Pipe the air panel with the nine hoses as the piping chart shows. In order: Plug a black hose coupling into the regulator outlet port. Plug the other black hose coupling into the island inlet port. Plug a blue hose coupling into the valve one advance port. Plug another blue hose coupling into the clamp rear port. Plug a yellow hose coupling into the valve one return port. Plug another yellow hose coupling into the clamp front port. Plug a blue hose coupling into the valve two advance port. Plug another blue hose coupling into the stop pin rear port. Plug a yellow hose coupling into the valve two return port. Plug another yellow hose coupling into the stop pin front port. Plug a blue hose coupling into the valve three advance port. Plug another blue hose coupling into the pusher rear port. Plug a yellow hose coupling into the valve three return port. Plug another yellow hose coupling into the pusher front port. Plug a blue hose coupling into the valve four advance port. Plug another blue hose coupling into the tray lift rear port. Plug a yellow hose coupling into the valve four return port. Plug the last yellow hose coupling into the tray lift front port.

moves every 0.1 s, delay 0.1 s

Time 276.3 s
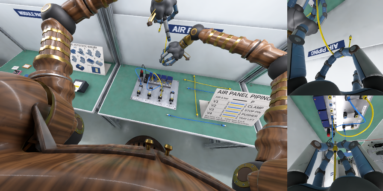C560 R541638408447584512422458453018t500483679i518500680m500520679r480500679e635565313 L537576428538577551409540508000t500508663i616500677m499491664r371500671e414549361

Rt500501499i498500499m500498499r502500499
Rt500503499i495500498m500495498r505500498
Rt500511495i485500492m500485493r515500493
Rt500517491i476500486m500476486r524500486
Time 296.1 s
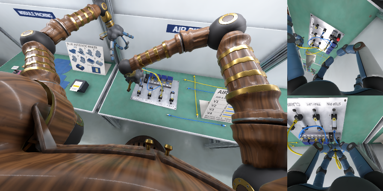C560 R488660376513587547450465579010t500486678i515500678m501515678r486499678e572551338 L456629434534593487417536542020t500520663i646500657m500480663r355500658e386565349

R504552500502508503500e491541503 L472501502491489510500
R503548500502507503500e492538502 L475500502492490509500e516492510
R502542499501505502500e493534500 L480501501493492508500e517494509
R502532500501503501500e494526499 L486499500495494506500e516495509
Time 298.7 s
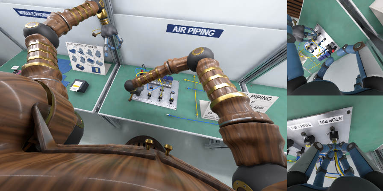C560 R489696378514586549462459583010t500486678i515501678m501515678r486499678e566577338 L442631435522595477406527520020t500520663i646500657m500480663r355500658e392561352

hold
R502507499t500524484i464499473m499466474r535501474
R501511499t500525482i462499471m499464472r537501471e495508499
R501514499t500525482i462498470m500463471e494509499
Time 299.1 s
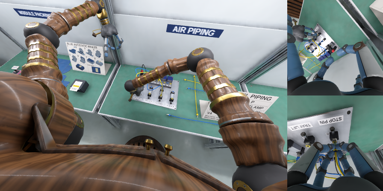C560 R489697378514586549462459583009t500487677i514501678m500516678r486500678e566578338 L442631436522595477406527520020t500520663i646500657m500480663r355500658e392561353

R502517499e496513498
R502515500e498512498
R502511500e498508499
R502506500t500523484i464496472m499462471e498503500
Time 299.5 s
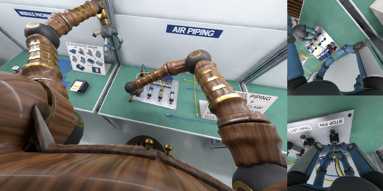C560 R489700378514586549462459583008t500489676i513504677m501517678r486500677e565580339 L442631436522595477406527520020t500520663i646500657m500480663r355500658e392562354

R502501501
R502500501
hold
hold
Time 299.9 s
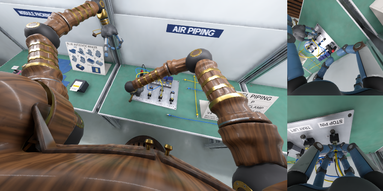C560 R489699377514587548462460583008t500489676i513503677m501517678r486499677e565578338 L442631436522595477406527520020t500520663i646500657m500480663r355500658e392561352

Rt500512493i480498488m499479488r520501488 L508498495500498501500
Rt500500499i499500500m500499500r501500500 L516499493500496501500
Rt500499500i501500500m500501500r499500500 L525499490500494502500
Rt500499499i501500499m500501499r499500499 L532499487500492502500e504497502
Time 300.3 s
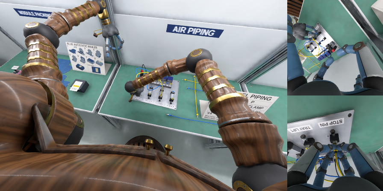C560 R489699378514586548462460583011t500487676i515503678m501518679r485499678e565579338 L446631434522595478405525516020t500520663i646500657m500480663r355500658e392561352

R501497500t500499500i501500499m500501499r499500499 L541499484501490502500e503496501
R501490499t500498500i502499499m500502499r498500499 L547499481501488502500e507499505
R500484497t500493501i506498500m499505500r494501500 L550498480500487502500e511497506
R498481492t500491502i507497501m499504501r494501501 L551498480500488502500e515497508
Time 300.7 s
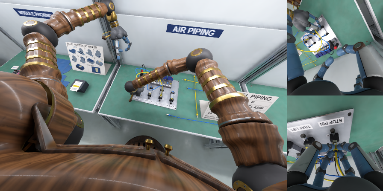C560 R489697377514586549462459583016t500485677i517503677m502520678r483499677e566577338 L465632427521596482402521500020t500520663i646500657m500480663r355500658e393559353

R494481484t500493502r495501502 L551498480500488503500e517498508
R491479480i502498501 L550498480501487503500e519496509
R491474478m499500500 L550499480501488502500e522496510
R492465482r499500500 L550498481500488502500e526496511
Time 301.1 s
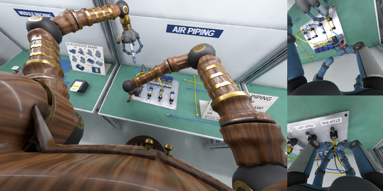C560 R486688371514586549462459583027t500477678i523500678m501523679r478500679e565570338 L487631420519597487403516480020t500520663i646500657m500480663r355500658e400555356

R496455489 L550498481500488502500e528495511
R499449495 L551499480500488502500e530496511
R500445498 L551499481500487502500e533496511
R501446499 L550499481501488502500e537494511
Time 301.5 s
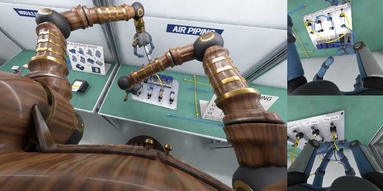C560 R484667367514586549462459583027t500477679i523500678m500523679r477500679e567556338 L509631412518598490408512462020t500520663i646500657m500480663r355500658e413552361

R502455496500497500500 L550499480501488503500e537496509
R502465493500493500500 L550499480501488503500e540495508
R502478488501488500500 L550499480501488502500e542494507
R503487485501483500500 L550499481500488502500e545497506
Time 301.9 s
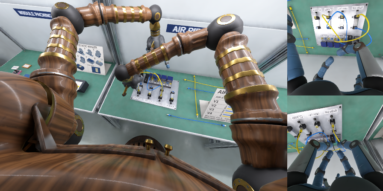C560 R485649365510586550456459580027t500477679i523500678m500523679r477500679e573545337 L531631405514599494417508445020t500520663i646500657m500480663r355500658e430547365

R503492484501481500500 L548504482500487502500e546502505
R504494484501482500500 L546511482501487503500e546505503
R504494483501482500500 L542518483501488503500e545510502
R503494483501481500500 L539523484501488502500e542511500
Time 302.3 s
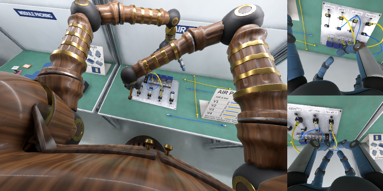C560 R485646358495585552435458564027t500477679i523500678m500523679r477500679e581539335 L552634398510599496429505430020t500520663i646500657m500480663r355500658e449548366

R503494483501481500500 L536531486501488502500e543517499
R503494484501481500500 L535535486501488502500e541520497
R503493484501481501500 L534537486501488502500e541522495
R503494483501482501500 L533539487501488502500e542525493
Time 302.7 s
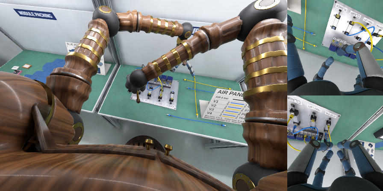C560 R486643351480584550420457541027t500477679i523500678m500523679r477500679e591535331 L568649393507600498444502417020t500520663i646500657m500480663r355500658e468555365

R504494484501482500500 L534538487501488502500
R503494484501481500500 L532537487501488503500
R502494484501481501500e531504491 L528533488501489502500
R502494484501481501500e532506490 L523527490501491501500
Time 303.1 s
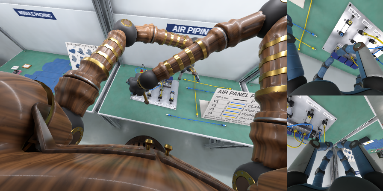C560 R486640344466583544412456516027t500477679i523500678m500523679r477500679e601532328 L582666388502600499460500408020t500520663i646500657m500480663r355500658e486566361

R502494485501481500500e525497489 L516519494502494501500
R501494484500481500500e524497488 L510514495501496501500
R500493485500481501500e525499487 L504505497
R501494485501481501500e520494487
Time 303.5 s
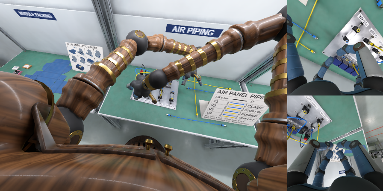C560 R487638338455582534411455489027t500477679i523500678m500523679r477500679e611532323 L589674385500600500469500405020t500520663i646500657m500480663r355500658e493571357

R501494485501482500500e519496489 L499499500501500499500
R501494485501482500500e520504490
R501494485501481500500e517500490 L498499499
R501494485501482500500e512494491
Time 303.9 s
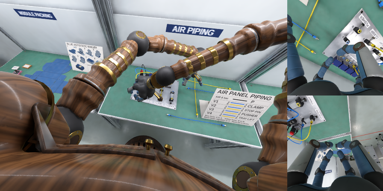C560 R488635331446582521418456464027t500477679i523500678m500523679r477500679e619531319 L589674385500600501469501405020t500520663i646500657m500480663r355500658e493571358

R500495488500485501500e509497493
R499497491500489500500e509503496
R498499495500494500500e504504499 L499499499
hold
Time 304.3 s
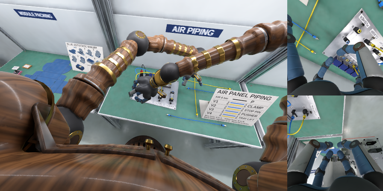C560 R488633326443581511427456448027t500477679i523500678m500523679r477500679e622532317 L589674385500600501469501405020t500520663i646500657m500480663r355500658e493571358

hold
R499500498
hold
hold
R498500498 L498499499
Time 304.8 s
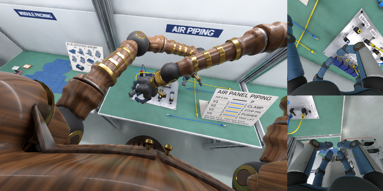C560 R488634326443581510428456447027t500477679i523500678m500523679r477500679e622532317 L589675385500600501469501405020t500520663i646500657m500480663r355500658e493571358

R497501498 L497499500
hold
hold
hold
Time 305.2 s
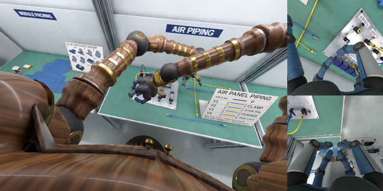C560 R488634326443581510428456447027t500477679i523500678m500523679r477500679e622533317 L589675386500600501469501405020t500520663i646500657m500480663r355500658e493571358

B500498500
B502492500
B505482501
B508472501
L503500499 B511463500
